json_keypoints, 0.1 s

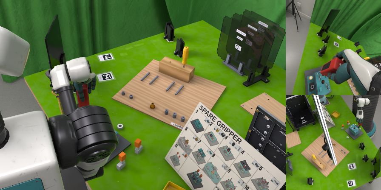R 503 -265 277, -1 0 -100, 95 -30 -1, 36, tips 14 22 124, 21 72 126, 4 74 126, -12 62 121, -28 67 109. Base. Camera -435 -99 1088, 69 -31 -66, -39 -92 3
{"arm": {"points": [504.4, -264.6, 397.4, 476.1, -256.4, 277.8, 529.4, -273.3, 277.1], "thumb": [13.8, 22.1, 124.0], "index": [20.9, 72.1, 125.7], "middle": [4.1, 73.9, 126.0], "ring": [-11.8, 61.9, 120.9], "little": [-27.7, 66.6, 109.1]}, "base": [0.0, 0.0, 0.000]}

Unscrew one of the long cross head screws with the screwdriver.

{"arm": {"points": [504.4, -265.0, 397.1, 483.6, -259.2, 277.4, 522.4, -271.5, 276.9], "thumb": [19.0, 61.2, 108.7], "index": [20.1, 47.6, 117.7], "middle": [4.4, 59.2, 121.3], "ring": [-11.6, 62.1, 120.9], "little": [-27.6, 67.0, 109.1]}, "base": [-0.1, 0.0, 0.000]}
